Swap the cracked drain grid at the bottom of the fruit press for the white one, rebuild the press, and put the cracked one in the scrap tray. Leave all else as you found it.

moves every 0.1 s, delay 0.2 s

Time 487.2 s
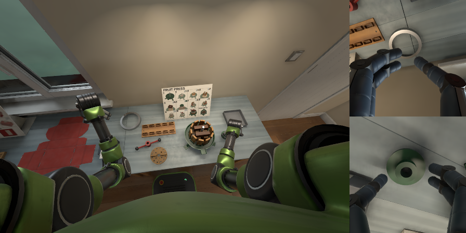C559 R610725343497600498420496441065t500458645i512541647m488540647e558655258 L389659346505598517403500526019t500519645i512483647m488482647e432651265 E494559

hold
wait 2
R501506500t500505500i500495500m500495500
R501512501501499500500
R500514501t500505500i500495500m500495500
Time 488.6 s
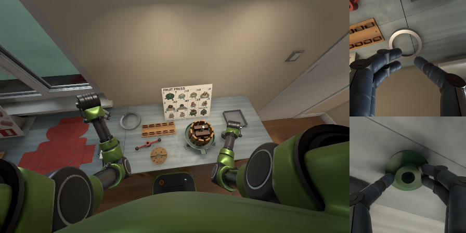C559 R610730344497600498420497440041t500471646i512528647m488528647e558655259 L389659346505598517403500526019t500519645i512483647m488482647e432651265 E494559

Rt500505500i500495500m500495500
Rt500500499i500495500m500495500
Rt500501500i500499500m500499500
R500498499t500511497i500493498m500493498
R500494500t500521492i500486495m500486495
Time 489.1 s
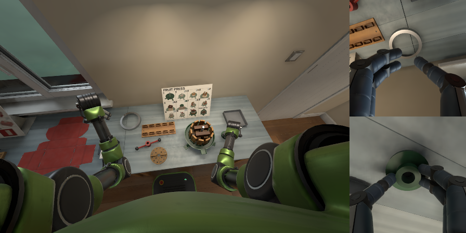C559 R610730343497600498420497440034t500473646i512524647m488524647e558655259 L389659346505598517403500526019t500519645i512483647m488482647e432651265 E494559

R500483500t500527489i500481493m500481493
R499468500i500480493
R495452500i500479492m500479492
R489440499500499500500
R481433497500498500500
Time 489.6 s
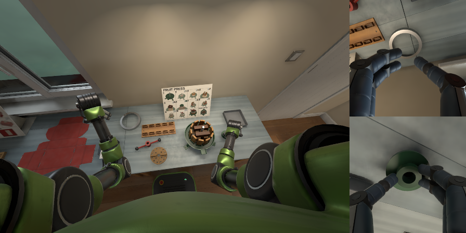C559 R610725343497600498420497440030t500477644i512524647m488523647e557655257 L389659346504598517403500526019t500519645i512483647m488482647e432651265 E494559

R474432496500497500500
R466435495500496500500
R458440494499495501500
R452446494499494501500
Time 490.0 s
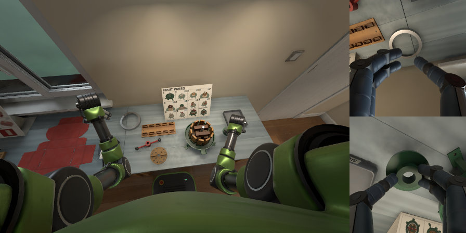C559 R604706343498600499421498438030t500477644i512523646m488523646e555656254 L389659346505598517403500526019t500519645i512483647m488482647e432651265 E494559

R447450494499493501500
R444454494500492500500
R441457493500492500500
R440458493500492501500
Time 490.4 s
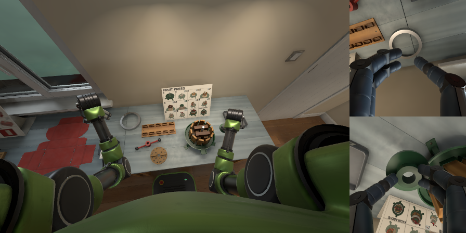C559 R590689342498600498425497433030t500477644i512523646m488523646e554656251 L389659346504598517403500526019t500519645i512483647m488482647e432651265 E494559

R438459492499492501500
R437460492499492501500
R437464492499492501500
R442474493500493501500
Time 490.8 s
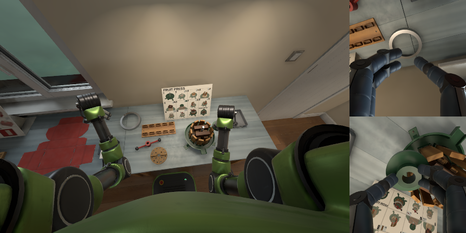C559 R571676340498600498431497427030t500477644i512523646m488523646e553656250 L389659346505598517403500526019t500519645i512483647m488482647e432651265 E494559

R450487493500494501500
R465503495
R480516496
R492517498
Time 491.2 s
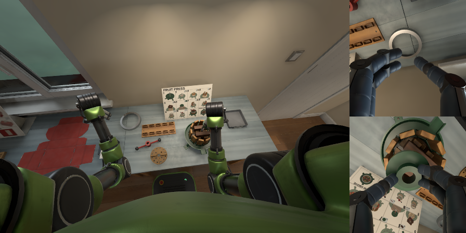C559 R554669338498600498437497422030t500477644i512523646m488523646e553656251 L389659346505598517403500526019t500519645i512483647m488482647e432651265 E494559

hold
hold
hold
hold
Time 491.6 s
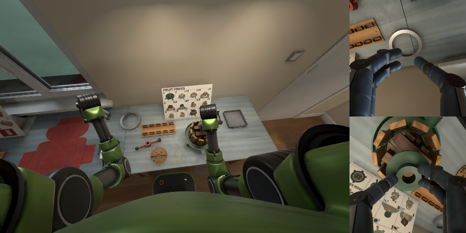C559 R550674338498600497438497422030t500477644i512523646m488523646e553656249 L389659346505598517403500526019t500519645i512483647m488482647e432651265 E494559

hold
R500499499
R500501500499500500500
R500503500
R500504500
